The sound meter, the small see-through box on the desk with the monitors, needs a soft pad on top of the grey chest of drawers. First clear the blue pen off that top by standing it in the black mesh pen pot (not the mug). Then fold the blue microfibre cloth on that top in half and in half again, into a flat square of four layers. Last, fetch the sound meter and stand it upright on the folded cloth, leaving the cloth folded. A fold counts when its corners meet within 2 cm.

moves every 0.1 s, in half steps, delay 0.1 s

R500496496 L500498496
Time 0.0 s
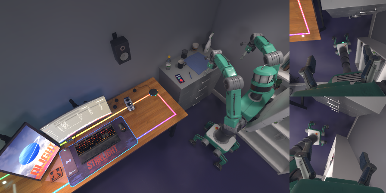C556 R740776547500600500576500565116e731711463 L636777498500600500576500564116e642717413

Re511496504
Re529488505
Re541484504
hold
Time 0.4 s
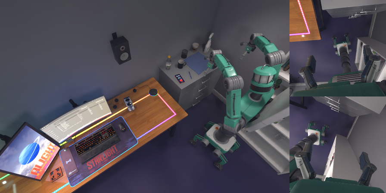C556 R740776547500600500576500565116e733710463 L636777498500600500576500565116e642717413

hold
hold
hold
B503499499
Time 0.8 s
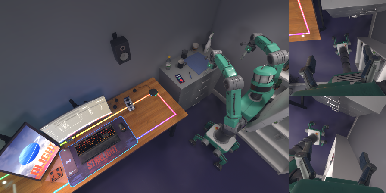C556 R740776547500600500576500565116e737709463 L636777498500600500576500565116e642717413

B511496496
B522493491
B533489486
B542485482
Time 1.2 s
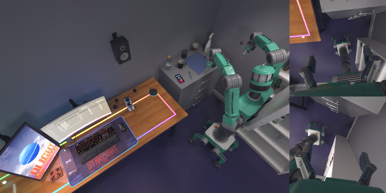C556 R739776551500600500577500563116e736709467 L635776504500600500577500563116e640717418

B551481479
B558479476
B563478474
R504500502 B565477473
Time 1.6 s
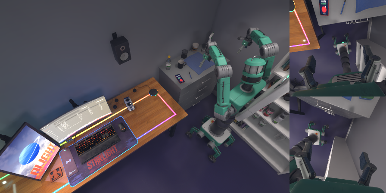C556 R740776572500600500581500558116e732709486 L633777531500600500581500558116e634717442

B566477472
B565477473
B562478474
B557480476
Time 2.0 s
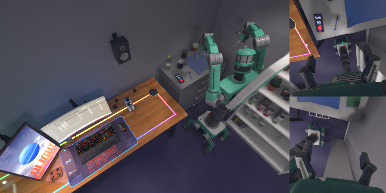C556 R743776597500600500586500552116e728709511 L634777564500600500586500552116e627717475

B550483479
B541486483
B532489487
B521493491
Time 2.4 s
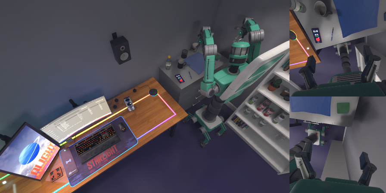C556 R747777615500600499588500547116e726709530 L636777589500600499588500547116e623717501

B509497496
hold
hold
hold
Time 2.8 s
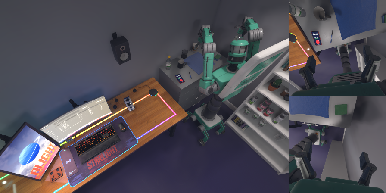C556 R748776617500600500589500546116e726709535 L636777592500600500589500546116e622717508

hold
hold
hold
L502496496
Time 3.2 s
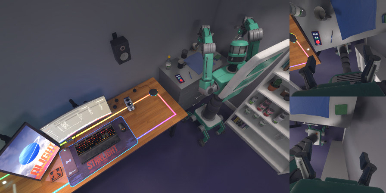C556 R748776617500600500589500546116e726709536 L636777592500600500589500546116e623717508

hold
hold
hold
L496516495500504500495
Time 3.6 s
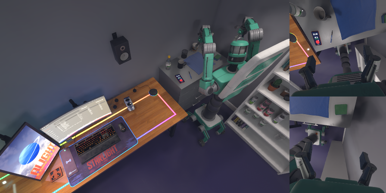C556 R748776617500600500589500546116e726709536 L636777592500600500589500546116e623717508

L492538493500508500485
L486568492502512501500
L481588492503514499473
L480602491503518499500
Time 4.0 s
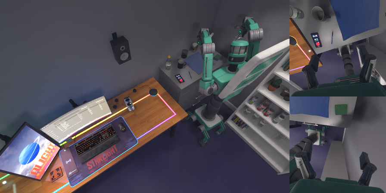C556 R748776617500600500589500546116e726709536 L634787592499600500592500540093e621718508

L480606491503520499488
L480610491502520501500
L480612491502520501487
L478612490504520502500e473532538
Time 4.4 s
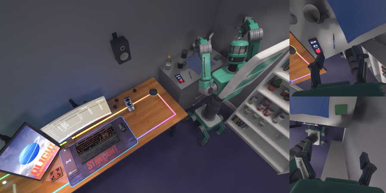C556 R748776617500600500589500546116e726709536 L630810591500600501596500527073e617721512

L478610490504520500488
L480610491503520499500
L480610491502520501493
L483606493502516501500
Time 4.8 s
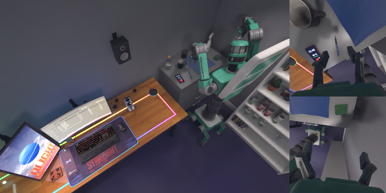C556 R748776617500600500589500546116e726709536 L626834589500600502599500513050e611727520

L488600493503512499500
L491592495502508501500
L496582495502504501500
L499562497
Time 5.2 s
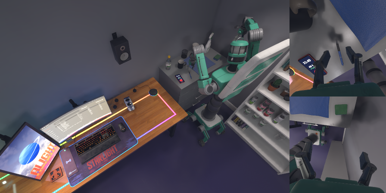C556 R748776617500600500589500546116e726709536 L624855589500600503600500505047e610737529

L499542497
L499520497
hold
hold
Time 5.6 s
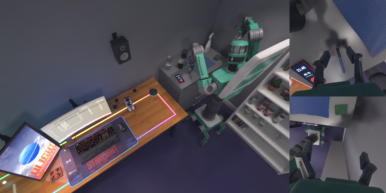C556 R748776617500600500589500546116e726709536 L624863589500600503600500505047e611743534

hold
hold
hold
L499496497
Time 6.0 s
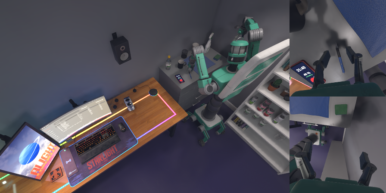C556 R748776617500600500589500546116e726709536 L624863589500600504600500505047e611743534

L498494495
hold
L499496497
hold
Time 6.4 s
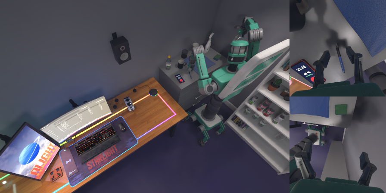C556 R748776617500600500589500546116e726709536 L624862588500600504600500505047e611742533

hold
L499504497
L499512497500502500500
L499520497
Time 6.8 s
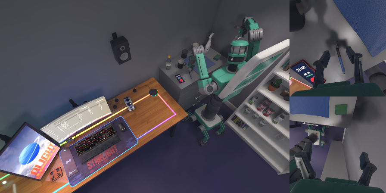C556 R748776617500600500589500546116e726709536 L624863588500600504600500505047e611743533

L500524496500502500500
L498522495500502500500
L498516495
L499508497500502500500
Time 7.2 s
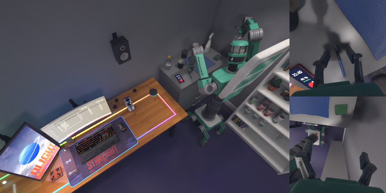C556 R748776617500600500589500546116e726709536 L624868588500600503600500503047e612746536

hold
hold
L499500497501500498460
L499500497501500498490
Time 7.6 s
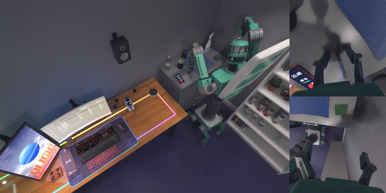C556 R748776617500600500589500546116e726709536 L624869588500600503600500502047e611747536

L499500497500500500490
L499500497500500500460
L501500498500500500462
hold
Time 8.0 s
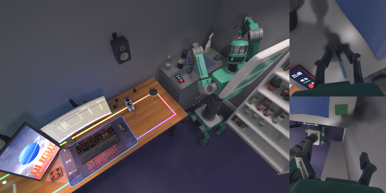C556 R748776617500600500589500546116e726709536 L623869588500600503600500503037e611747536

hold
L499498497
R496498498500500500497 L499494497503500499500
R489504503502500501500 L499476497504500500500
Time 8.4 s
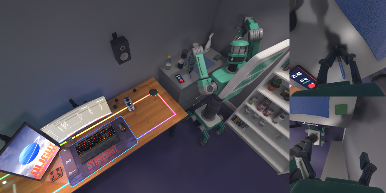C556 R748776617500600500589500546116e726709536 L624869588500600503600500503009e611747536

R477512513505498503490 L497452501508498502500
R463522523509498505500 L499422515515496501500
R452532531511498506483 L497406530523496503500
R443538537512498507500 L496402550531494506500e518448459
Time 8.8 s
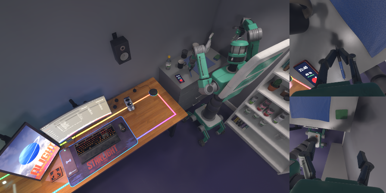C556 R744779620498600503588501547106e725709537 L624861589499600509600501504009e613740532

R439542542514498508492 L496408562536494506500e527460467
R436542543514498508500 L496410571538492505500
R440540538514496508500 L496416566536492506500
R462524525 L498446542523496503500e515488490
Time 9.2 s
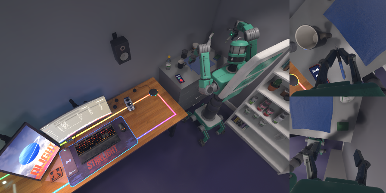C556 R730789630493599512588501548091e722711542 L622839604493593535599504510009e619730524

R485508506505500503500 L500478513e479500500
R496496498 L498496499503500499500e459508505
Le454510505
Le451514505
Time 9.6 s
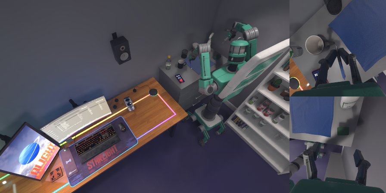C556 R727792632491598515587501549091e721712544 L622835608492591541599504511009e618728522

Le447516505
R494502503502498501493 L498488508504498500500e457514504
R470518518507498504500e486510522 L497464535519496503500e495502502
R447536535511498506485 L496440562531494506500e539490499
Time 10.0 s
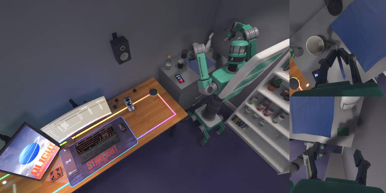C556 R726792633490598515587501549091e721712544 L622834608492590542599504512009e609730522

R439544542512498507500e492514539 L496436578537492507500e576490503
R447538539512498507500e514506537 L497446573536494506500e582498508
R468520521509498505500 L500468541521496503500e536504508
Le480508507
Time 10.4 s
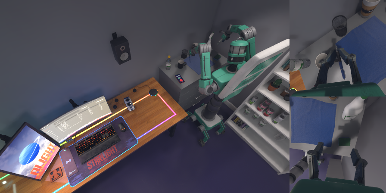C556 R714801642486596523586501551076e720714550 L621823624485577562598505517009e621729523

Le443514508
L496498495502500501500e426522510
Le419528511
Le419534511
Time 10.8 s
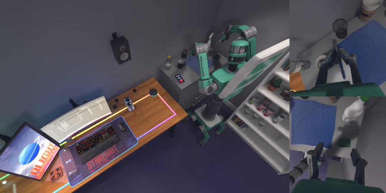C556 R713801642485596524586501551076e720714550 L621822624484576563598505518009e613730523

R487506507504500502493 L498490517509500500500e448532515
R464524524509498505500 L496476550523496503500e497526523
R444538540512496507485 L495468579534494505500e529528534
R438546546514496508500 L498472592538492505500e534538541
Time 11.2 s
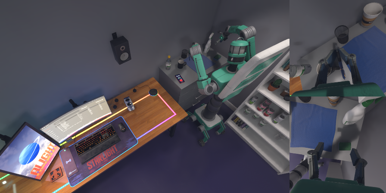C556 R708805645483595527586501552067e720715553 L620819631482569570598505520009e603735525

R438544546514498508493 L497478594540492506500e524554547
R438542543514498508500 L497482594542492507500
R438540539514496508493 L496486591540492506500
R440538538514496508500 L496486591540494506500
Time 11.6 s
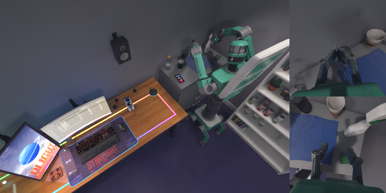C556 R696814655477591535584500554050e717720562 L619816651475547585596502527009e609745534

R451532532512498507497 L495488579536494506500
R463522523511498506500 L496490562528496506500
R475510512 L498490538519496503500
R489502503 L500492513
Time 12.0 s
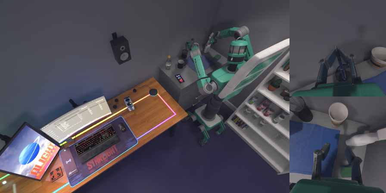C556 R687821661473587541583500555044e716724569 L618814666470528591595500531009e612760543

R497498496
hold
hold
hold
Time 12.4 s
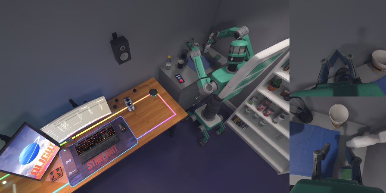C556 R686821661473587541583500555044e716725570 L618814668469525592595499532000e613762544

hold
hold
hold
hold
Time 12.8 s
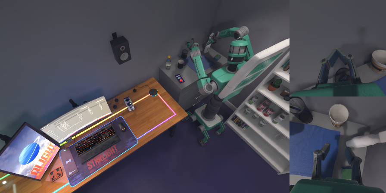C556 R686822661473587541583500555044e716725570 L618814668469525592595499532000e613762544

R497506501 L500504488495498497510
R493514505 L500516479489494494509
R490526510 L499526468484490491500
R487532516 L500536462479488489515
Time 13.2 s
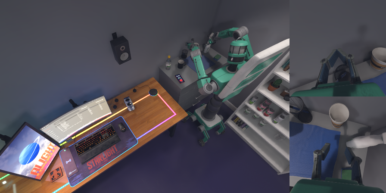C556 R685824662473587541583500555044e716726572 L618816666468530590594499534004e613762544

R485544519 L500542454474486486500
R482550524 L501548453472486485511
R481556526 L500548450470484484500
R480558528 L500548450470484484507
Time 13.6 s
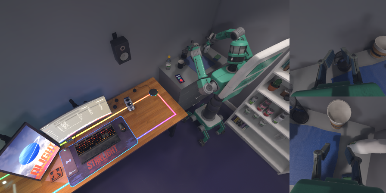C556 R682834668473587541583500555044e714732579 L619826657464549579590496544021e613759543

R480558528 L500548450470484484500
R480558528 L500548450470484484506
R479556525 L502550451470484484500e477530508
R482552524 L499552452470484484507
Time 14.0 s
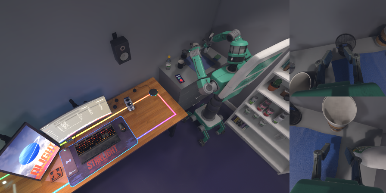C556 R678847674473587541583500555044e712743587 L619836648462568563584496554034e611760543

R483548523 L495560454468484483500
R484548521 L492566459470484484503
R484546521e480564523 L488574475477488488500
R485544519 L481576492484492491500
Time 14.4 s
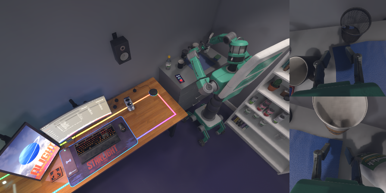C556 R674857678473587541583500555044e709754594 L619848640465582545578499563044e607766545

R487538516502500501500 L477574508491494495500
R491530513 L477562517
R493522510 L483546518
R494514506 L487530511
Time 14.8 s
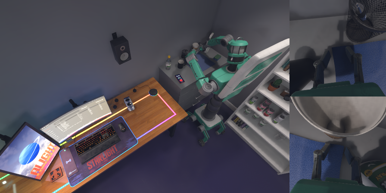C556 R671866683472587542583500555044e707763597 L614865642467587537575500567044e607779548

R497504501 L491514504
R499502497
hold
hold
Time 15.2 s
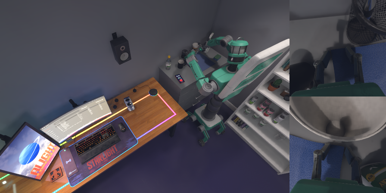C556 R671867684472586542583500555044e707766598 L613867643467587537575500566044e608784549

hold
hold
R499504497500500500490 L498504499500500500490
R497504496 L500504500
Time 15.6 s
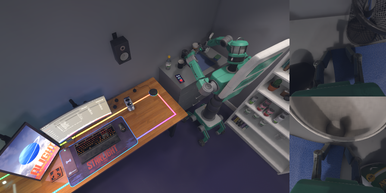C556 R671867684472586542583500555044e707766598 L613867643467587538575500566044e608784549

R494504494501500498490 L504504502499500502490
R492504493 L505506503
R490504493 L506504501
R494504494499500497490 L504506500500500500490
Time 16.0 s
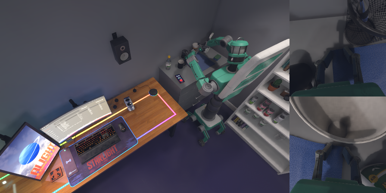C556 R670868683472586542583500555033e706766598 L614868644467586538575500566034e609785549

R492504493498500499490 L506506501498500499490
R490504493500500500490 L508506502498500499490
R492504493501500498490 L508506502
R492504493501500498490 L506506501499500502490
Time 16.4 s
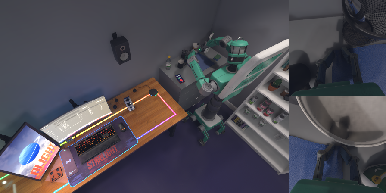C556 R668868682472586542583500555023e705767597 L615868646467587538575499567023e611787550

R492504493500500500490 L506506501499502502490
R494504494500500500490 L507506499500502500490
R497504496500500500491
R499504497498500499492 L500506496500500500491
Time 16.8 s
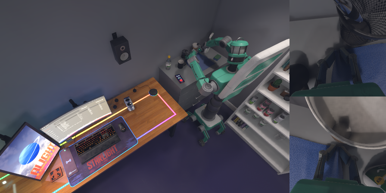C556 R667868682472586542583500555013e704767597 L616868646467587538575500566014e612788550

R499504497498500499492 L500506496500500500492
R500504496501500498492 L500506496500500500492
hold
R503504499500500500495 L500504496497500501494
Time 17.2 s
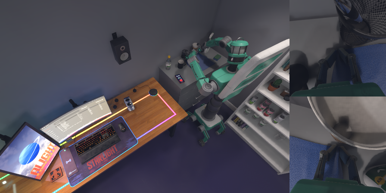C556 R667868681472586542583500555008e704767596 L616868646467586538575499566008e612788550

R501504498498500499495 L499506497497500501495
hold
hold
R508486489 L503488486
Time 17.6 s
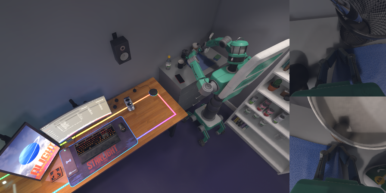C556 R667868681472587542583500555007e704767596 L616868646467587538575500566007e613788550

R514464478 L512466474
R526436462 L521438457
R534418446 L532418442
R544418433 L538418430e486412476
